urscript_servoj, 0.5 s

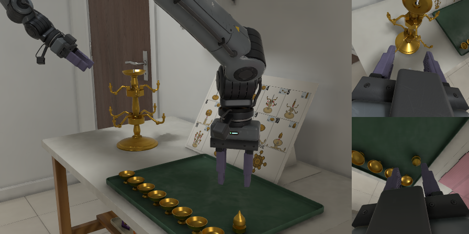R joints -37 29 8 92 -42 -44 17, 156 -414 117, 2 2 -100, 45 -89 -1, 43. L joints -3 80 -60 109 5 10 41, 315 313 289, 47 -60 -64, -79 -62 0, 60. Torso joints 760. Base. Camera -497 -855 450, 71 66 -25, 67 -74 -2
servoj([-0.6508, 0.4996, 0.1438, 1.6094, -0.7318, -0.7678, 0.2985]) # right
rq_move(138) # right
servoj([-0.0608, 1.3942, -1.0416, 1.8952, 0.0860, 0.1804, 0.7240]) # left
rq_move(92) # left
set_torso([0.760])
set_base([0.000, 0.000, 0.0000])

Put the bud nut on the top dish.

servoj([-0.5500, 0.4967, 0.0590, 1.3665, -0.5988, -0.6812, 0.1797]) # right
rq_move(130) # right
set_base([0.000, 0.000, -0.0001])
